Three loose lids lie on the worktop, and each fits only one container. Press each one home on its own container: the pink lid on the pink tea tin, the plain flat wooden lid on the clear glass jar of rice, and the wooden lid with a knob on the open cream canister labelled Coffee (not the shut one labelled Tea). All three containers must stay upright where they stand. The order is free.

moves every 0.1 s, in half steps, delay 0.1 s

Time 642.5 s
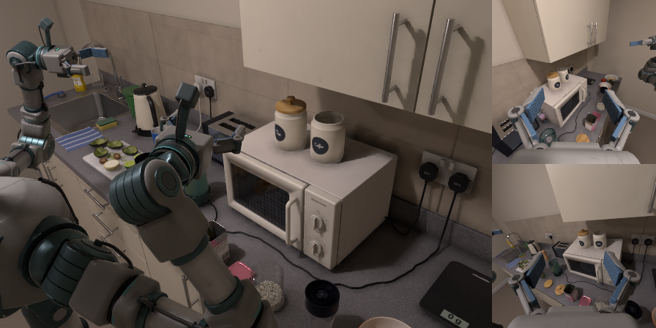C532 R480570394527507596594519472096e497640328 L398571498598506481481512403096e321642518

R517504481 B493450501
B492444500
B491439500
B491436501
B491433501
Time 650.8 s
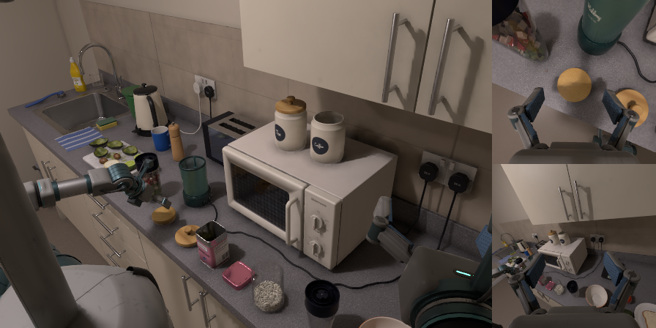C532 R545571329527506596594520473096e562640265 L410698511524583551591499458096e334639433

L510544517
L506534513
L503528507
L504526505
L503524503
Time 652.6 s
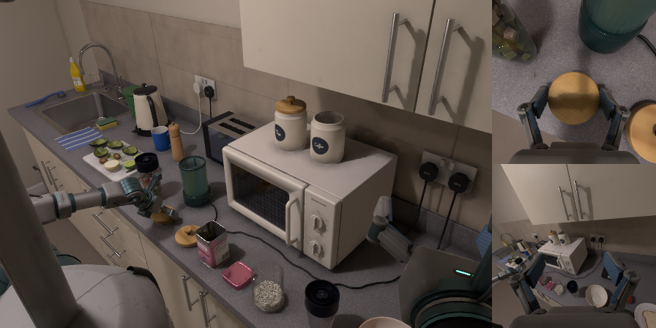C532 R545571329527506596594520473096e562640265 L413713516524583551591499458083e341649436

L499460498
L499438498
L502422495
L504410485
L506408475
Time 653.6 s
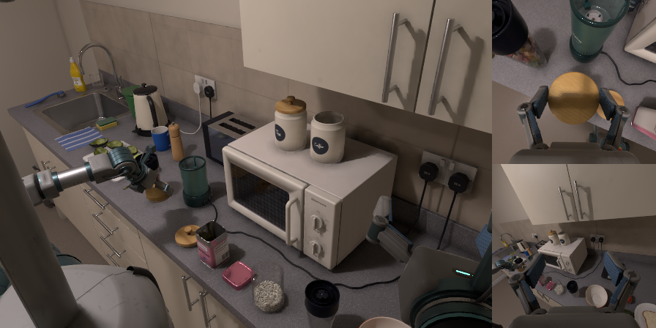C532 R545571329527506596594520473096e562640265 L416681507524583551591500458083e336637435

L501490493
hold
hold
L510498487500502500500
L522498470500506500500
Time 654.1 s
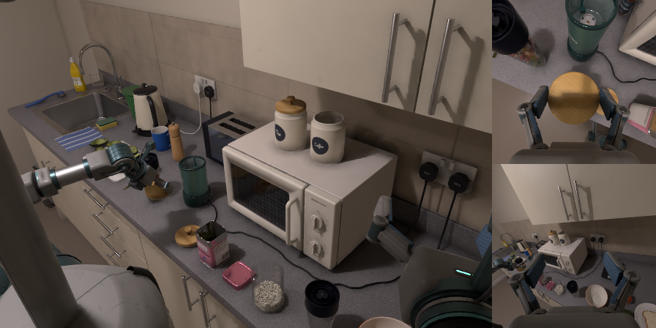C532 R545571330527506596594520473096e561640265 L417678505524583551591499458083e335636435

L538496452500510500500
L551496438500512500500
L563498421498516501500
L572498411498520501500e525518517
L576498407499522498500e533520520
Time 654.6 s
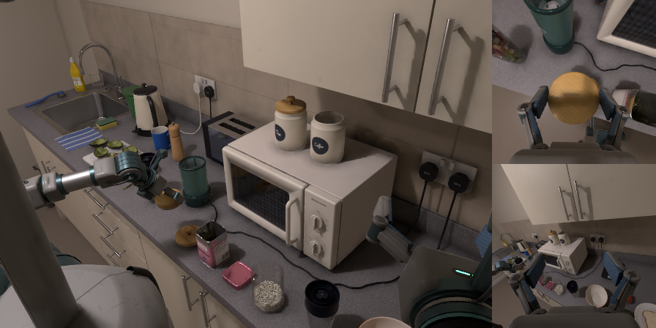C532 R545571329527506596594520473096e561640265 L430678489529583547585500448083e338639436

L576496407499520498500
L576498407497520499500
L576498407500522500500
L576496407500522500500
L576496407499520498500
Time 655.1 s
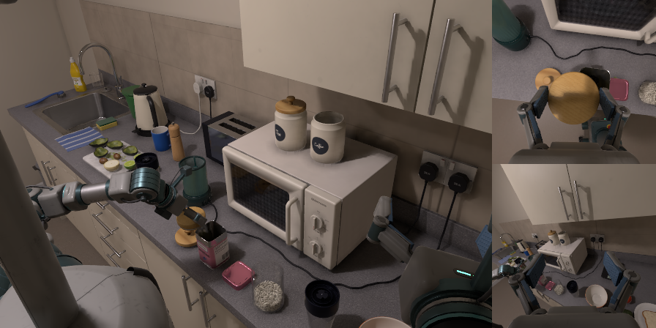C532 R545571329527506596594520473096e561640264 L451678465538583541574500433083e349647442

L576498407497520499500
L573498408499520498500e590534519
L565498416500518500500e584524517
L556496429500516500500
L540498447497512499500
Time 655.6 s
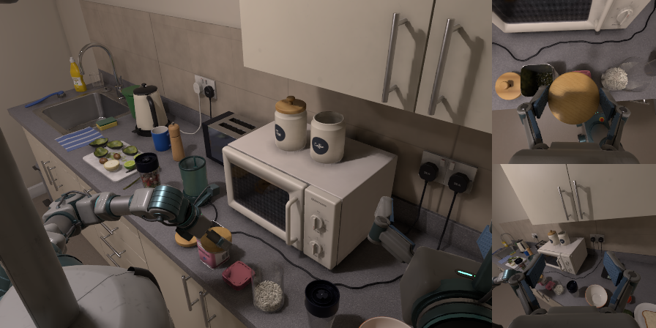C532 R545571329527506596594520473096e561640264 L470678441544583534561500421083e372657448

L526498464499508498500
L510498483
L500496496500502500500
hold
hold
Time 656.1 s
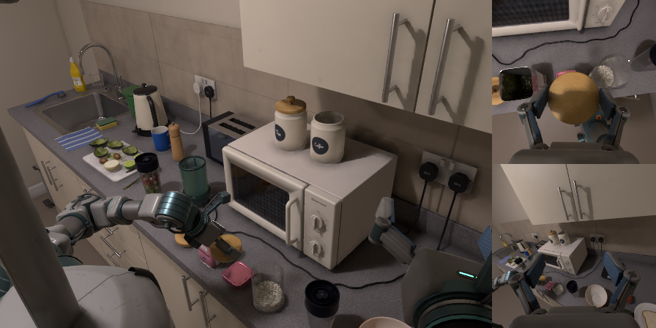C532 R545571329527506596594520473096e561640264 L476678435546583531557499418083e381660449

hold
L497498499
L496498500
L493498499
hold
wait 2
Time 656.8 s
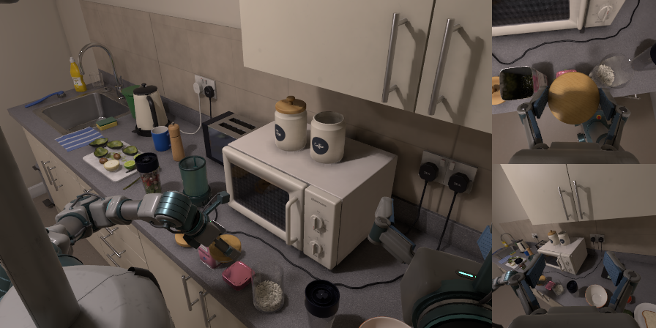C532 R545571329527506596594520473096e561640264 L475678435546583531557499418083e381660449

L513498494
L529500487
L547500477
L559500471
L567500468
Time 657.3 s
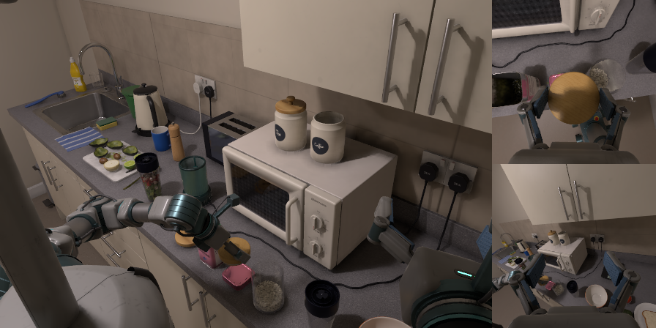C532 R545571329527506596594520472096e561640264 L483678432546583531557499418083e389661449

L568502465499502498500
L561506470501502497500
L548510476
L532514483
L517514490
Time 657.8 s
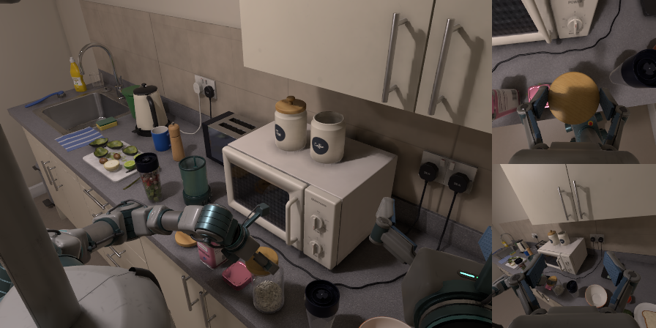C532 R546571329527506596594520473096e561640264 L500681424546583531556500417083e408664445

L506508493
hold
hold
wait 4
L496496502
hold
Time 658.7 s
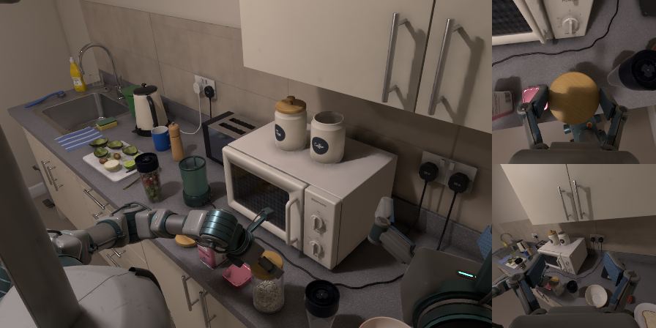C532 R545571329527506596594520473096e561640264 L502683423547583531556499417083e410665444

hold
hold
L498500496
L500504496
L498508496
L497510499
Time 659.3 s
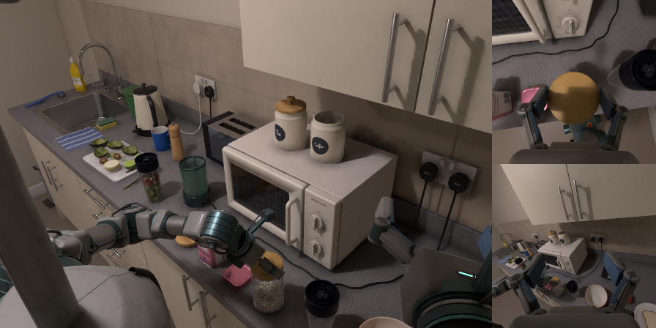C532 R545571329527506596594520473096e561640264 L502684423547583531556499417083e411666444

L497512499
L497514499
L496512500
L496510500
L497510499
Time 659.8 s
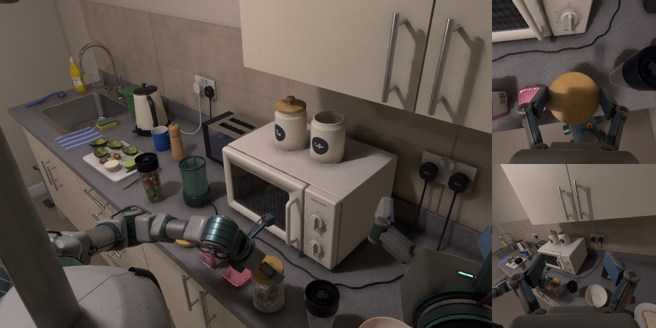C532 R545571329527506596594520473096e561640264 L502687423547583531556499417083e410667443

L497512499
L497512499
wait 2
L497506499
L497500499
L497498499
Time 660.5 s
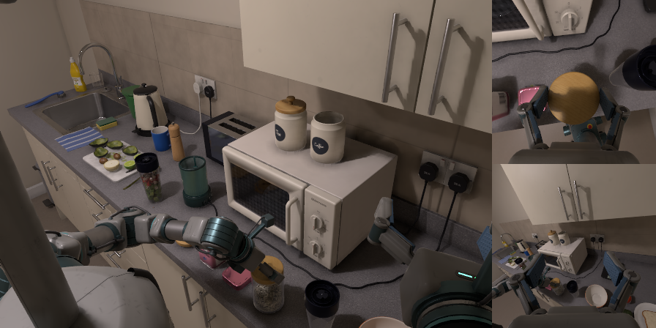C532 R545571329527506596594520473096e561640264 L502687423547582532556499417083e409668443

L497494499
hold
hold
L497496499499500498514
hold
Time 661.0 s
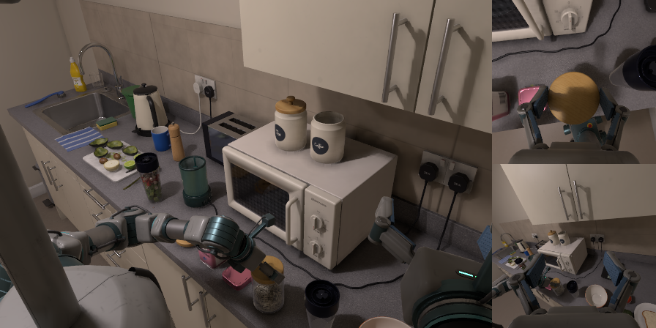C532 R545571329527506596594520473096e561640264 L502687423546583531556499417083e410667443

L496498500
hold
hold
hold
L491480495
L481462491
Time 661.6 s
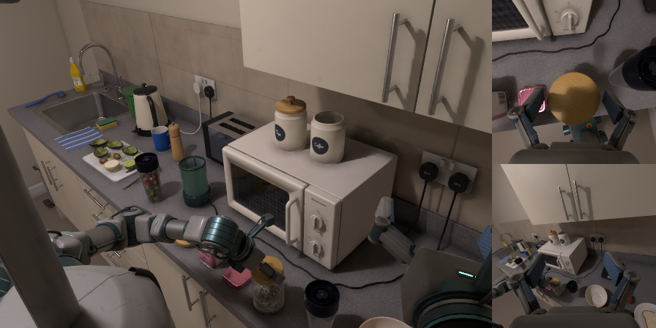C532 R545571329527506596594520473096e561640264 L502687423547583531556499417096e409668443

L465446496e498466516
L450440507499496503500e482444532
L434458529499490503500e457452530
L422484550497484503496
L416506562498482505500
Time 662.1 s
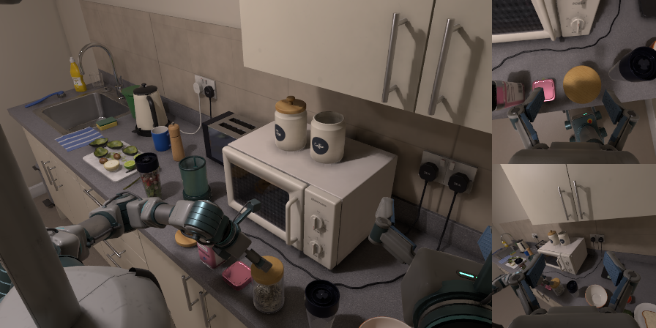C532 R546571329527506596594520473096e561640264 L492676424545583532559499419096e404659449

L420520562498482505500
L440544551499486503500
L464562536499492503500
L483560521
L495546509
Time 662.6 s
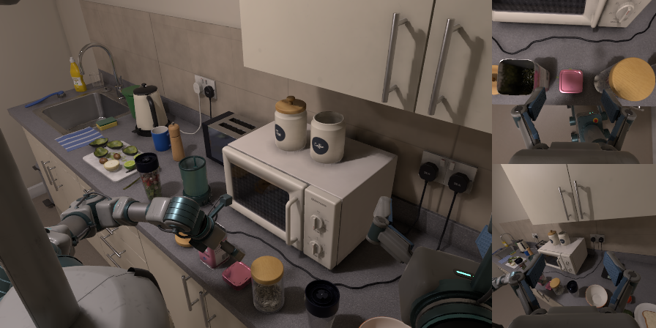C532 R545571329527506596594520473096e561640264 L475684438539585536569499427092e383660449

L499524503502500499503
L498506501500500500503
L497496499500500500503
L497496499500500500495
hold
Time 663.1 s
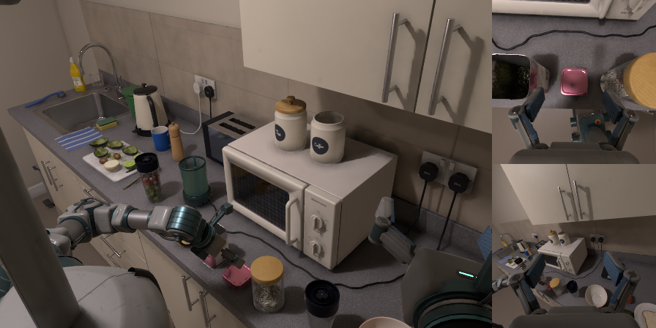C532 R545571329527506596594520473096e561640264 L475691440538585536569500428095e381662448

hold
hold
L502516504
L506536508
L510556513500498500500
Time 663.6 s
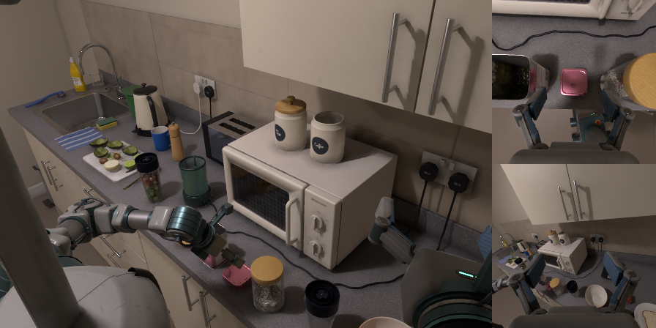C532 R545571329527506596594520473096e561640264 L476692440538585536569500428090e381663447

L513564514
L512560512501500497500
L509548509501500497500e500514491
L505538506
L504532505
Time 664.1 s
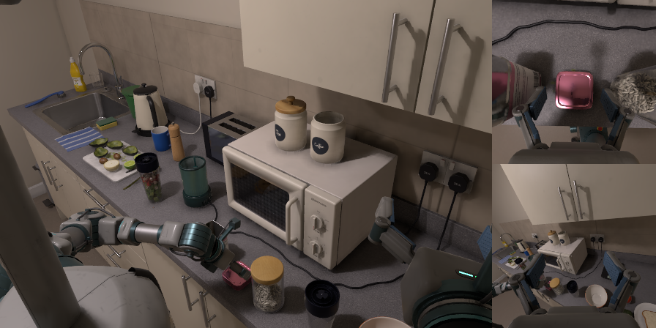C532 R545571329527506596594520473096e561640264 L479708444538585537570500428090e381669444

L502530504
L502526504
L499514503
L497502499
hold
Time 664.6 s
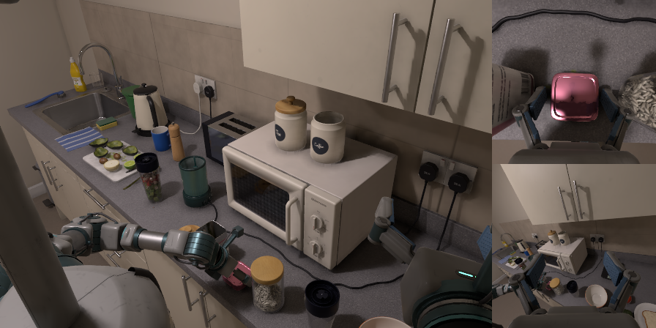C532 R545571329527506596594520473096e561640264 L481715445538585537570500429090e381671443

L497498499500500500465
hold
hold
L497496499
hold
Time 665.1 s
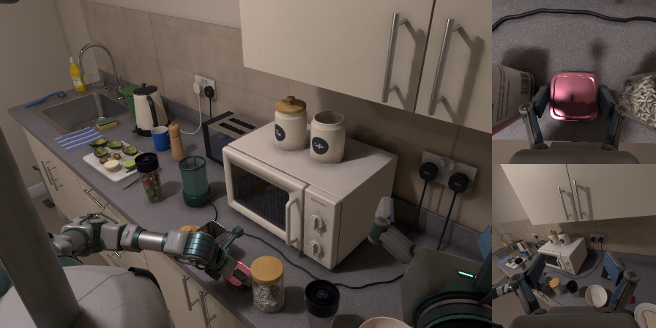C532 R545571329527506596594520473096e561640264 L481716445538585537570500428081e381671443

hold
hold
L497476499
L498452501
L498426501
L498410501
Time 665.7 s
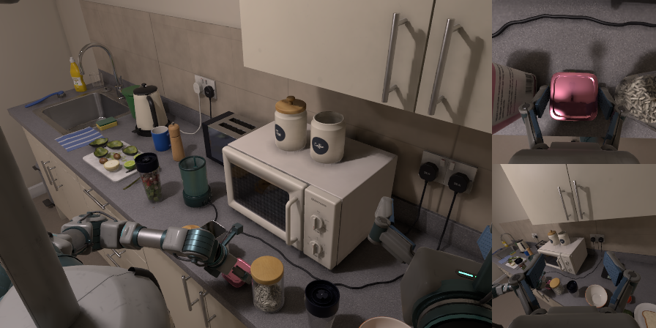C532 R545571329527506596594520473096e561640264 L481711445538585537570500428081e382670444

L492398497e515458524
L488398492e514456522
L486412489e510466517
L486434489e510474513
L490464493
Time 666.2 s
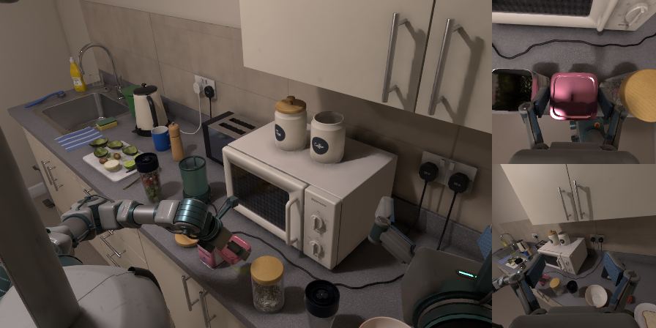C532 R545571329527506596594520473096e561640264 L479687443538585537570500428081e384660449

L495486498
hold
hold
L484498518
L469498538
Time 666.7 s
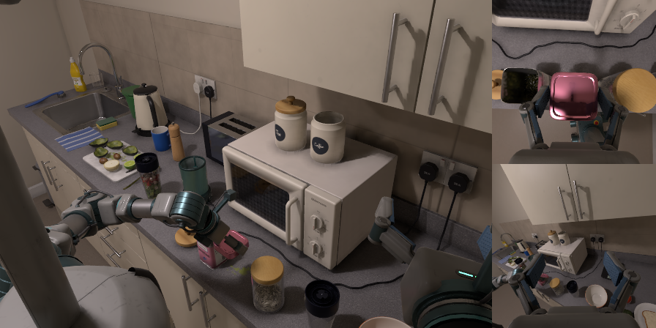C532 R545571329527506596594520473096e561640264 L478682442538585537570500428081e385658450

L451496557
L442496570
L442500572
L449506562
L463514545
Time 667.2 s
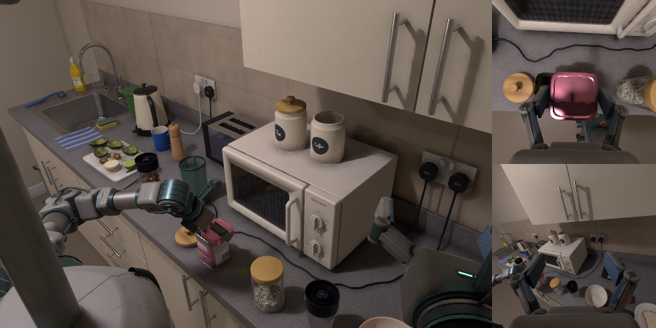C532 R545571329527506596594520473096e561640264 L466682457538585537570500428081e368653448

L477518528502500499500
L490512511
L495502502
hold
hold
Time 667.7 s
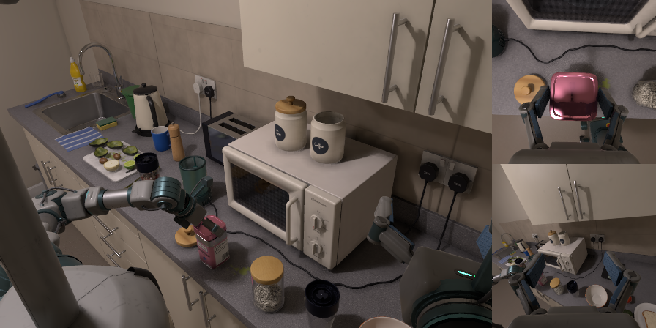C532 R545571329527506596594520473096e561640264 L461686464538585537570500428081e361652446

hold
hold
L499498498
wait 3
L499500498500502500500
L500504500
L498508501
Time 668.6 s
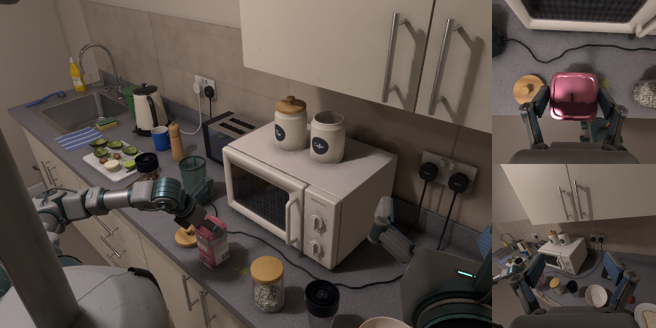C532 R545571329527506596594520473096e561640264 L462686464538585537569500428081e361652446

L497510499
L497510499
L497510499
L497510499
L497510499
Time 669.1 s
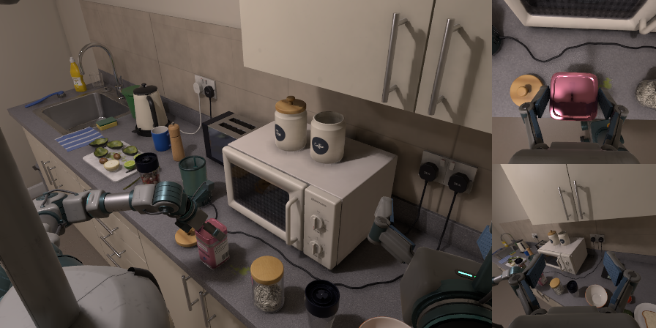C532 R545571329527506596594520473096e561640264 L462690464538585537569500428081e361654446

L497510499
L497510499
L496514500
L496516500
L497514499
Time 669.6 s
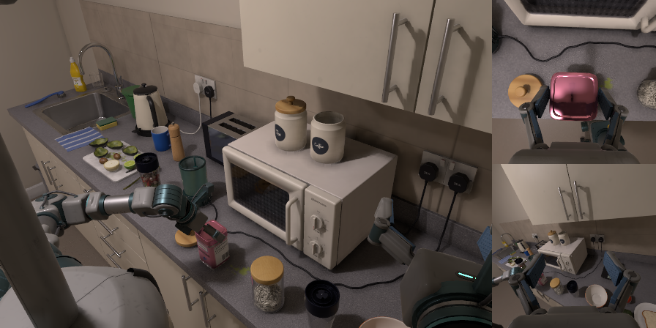C532 R545571329527506596594520473096e561640264 L462691464539584537569500428081e360654445

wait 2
L497508499
L497502499
L497496499
L497490499
L497488499
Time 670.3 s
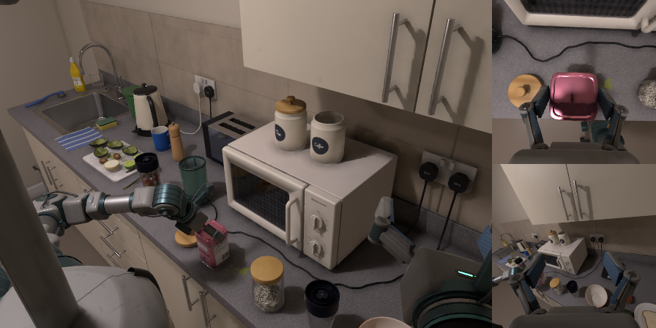C532 R545571329527506596594520473096e561640264 L462691464539585537569500428081e360654445

hold
hold
hold
L497502499
L497506497500500500515
L497504497
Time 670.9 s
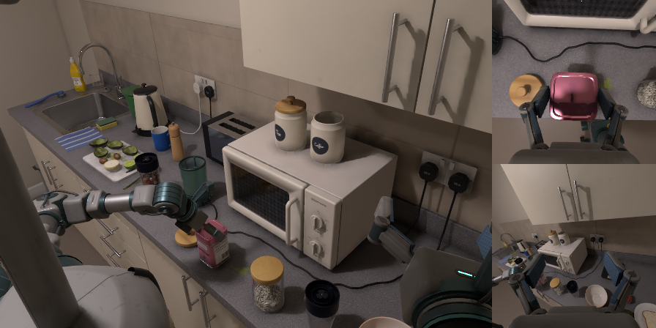C532 R545571329527506596594520473096e561640264 L462690464538585537569500428080e361654446

L497500499
hold
hold
hold
L490478492
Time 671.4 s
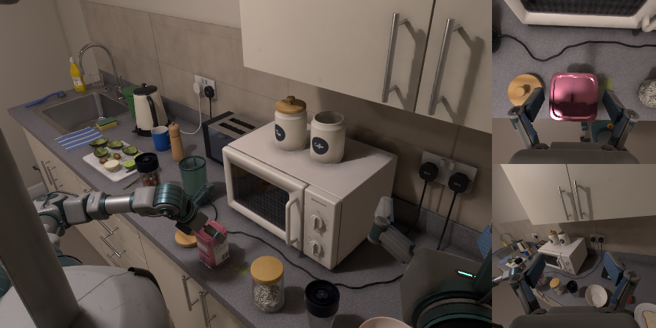C532 R545571329527506596594520473096e561640264 L462691464538585537569500428096e361655445

L479456483499500498497e486474502
L466440478496496495500
L457436478491488491492
L449454488477474478500
L444478501461460463492
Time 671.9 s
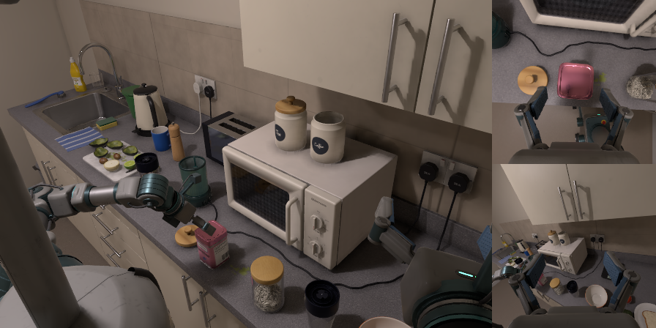C532 R545571329527506596594520473096e561640264 L454679460541584535573493432087e354648445

L446502517451458454500
L457516530447462451492
L468528541447464451500
L477536546446462454494
L482538543446458458500
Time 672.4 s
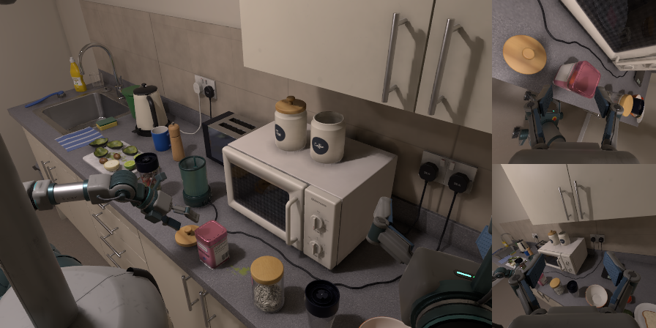C532 R545571329527506596594520473096e561640264 L444683466565574517576439476071e333636433

L484536538448454462496
L484532529449450464500
L483528521448450466497
L483522516450448467500
L482518513451448469500
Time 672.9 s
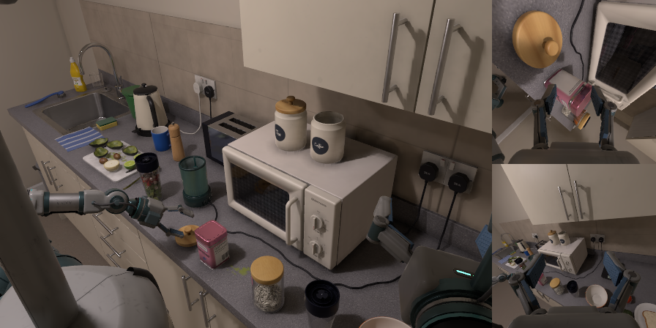C532 R545571329527506596594520473096e561640264 L440692475581556517546421540060e329635429

L482514508454450470500
L483512506458452470495
L486510502470462476500
L489504500481478487500
L494500501487486490500
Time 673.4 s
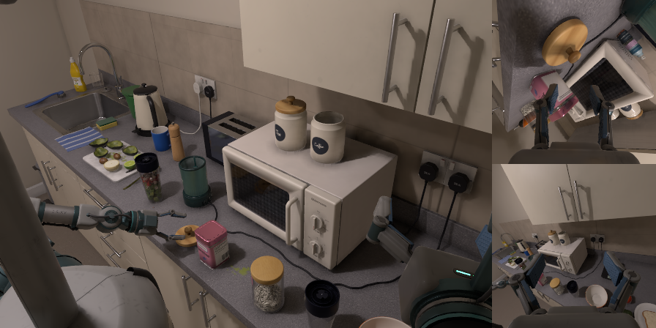C532 R545571329527506596594520473096e561640264 L436696477584544533503437578055e328634427

L495500498489488490500
L495498498491488489500
L495498498491488489500
Re500500500 L495498498490486492500e492522488
L495500498487486490500
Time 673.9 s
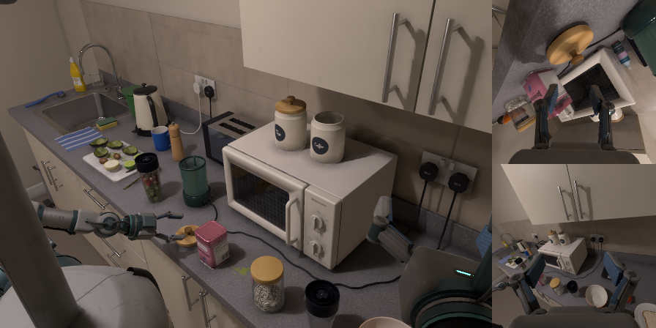C532 R545571329527506596594520473096e561640264 L435696477583540538488446583055e327634427

L486504498476472480500
L479504498466456467496e492518486
L477502497462448460500e492520486
L472504495463448457495e491524484
L474502496469456461500e492520488
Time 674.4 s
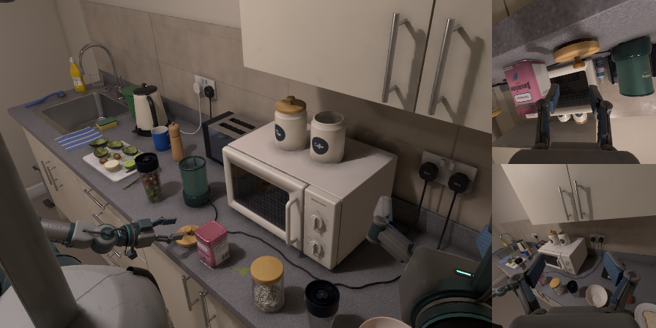C532 R545571329527506596594520473096e561640265 L431698477577532556449477583050e325637424

L478502495476466471500e495518489
L488500497486480484500e497512493
L495498498495492494500
hold
hold
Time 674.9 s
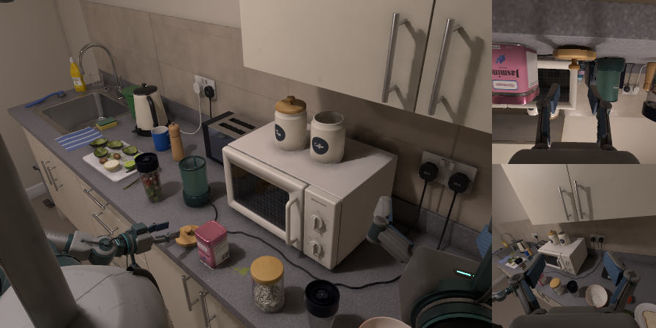C532 R545571329527506596594520473096e562640265 L427699477569528567430501572049e324641422

L508510507
L517522519
L526528528
L530528528
L529524524
